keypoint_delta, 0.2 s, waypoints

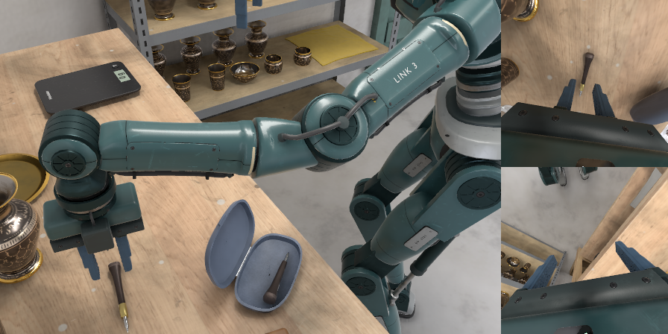R -6 382 968, 0 100 0, -26 0 -97, 110. L -201 524 424, 0 100 1, 94 0 33, 32. Camera 594, -1 64 77, 100 1 0

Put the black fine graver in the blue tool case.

R500500500 L498499502499501499499500499
